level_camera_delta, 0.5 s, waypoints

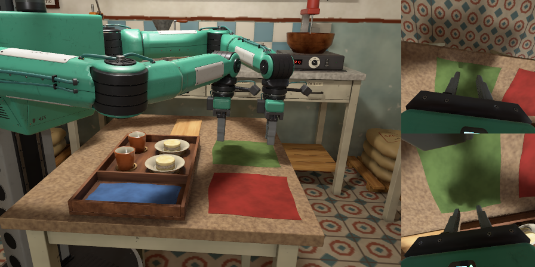R 66 318 885, -1 100 0, -11 0 -99, 40. L 209 320 866, -1 100 0, -11 0 -99, 40. Base. Camera 373, 0 34 94, 100 -1 0

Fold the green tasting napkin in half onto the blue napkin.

R498539496500500499500 L499539498500500500500 B500500500
